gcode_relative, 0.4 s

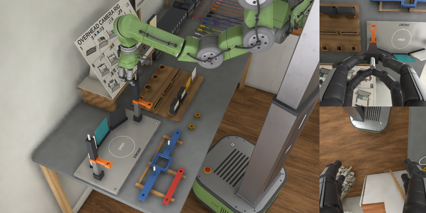R 84 -368 192, 0 0 -100, 98 17 0, 126, tips 18 -74 147, 18 74 147, -18 74 147, -18 -74 147. L 414 424 249, 0 0 -100, -30 95 0, 15, tips 19 15 146, 18 -16 147, -18 -6 143, -18 4 143. Base. Camera -328 1052 1133, 46 -50 -73, -73 -68 0

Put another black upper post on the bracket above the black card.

T2 G91 G1 X-0.6 Y0.2 Z-5.1 A0.0 B0.0 C0.0 S0.4
